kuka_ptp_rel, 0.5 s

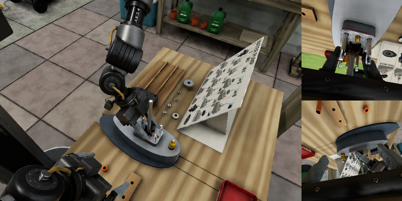R joints 76 26 -102 112 -40 -21 89, 469 -9 992, 17 56 -81, -96 29 0, 110. L joints 77 33 -122 114 -28 -59 136, 514 185 917, 61 -11 -78, 17 98 0, 48. Torso joints 878. Base. Camera 602 -128 1468, -18 61 -77, 94 34 5

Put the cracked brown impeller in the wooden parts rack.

R: PTP_REL {A1 0.00, A2 0.02, A3 0.00, A4 0.06, A5 0.00, A6 -0.04, A7 0.02}
L: PTP_REL {A1 -0.12, A2 0.01, A3 0.17, A4 0.36, A5 -0.48, A6 -0.51, A7 0.40}
L: GRIP(31.7)
